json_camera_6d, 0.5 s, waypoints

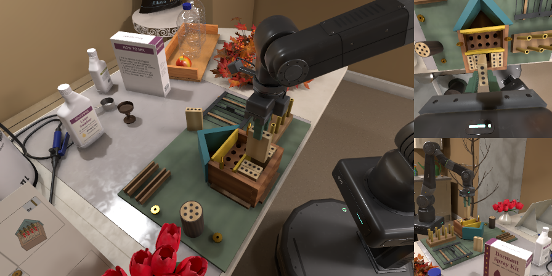R 131 -17 615, 2 69 73, 58 -60 55, 20. Camera 671, -2 -69 -73
{"arm": {"position": [0.131, -0.017, 0.615], "rotation": [-0.817, -0.407, 0.407, 0.576, -0.604, 0.551], "gripper": 0.020}}

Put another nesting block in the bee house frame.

{"arm": {"position": [0.132, 0.015, 0.646], "rotation": [-0.822, -0.401, 0.403, 0.568, -0.608, 0.554], "gripper": 0.000}}
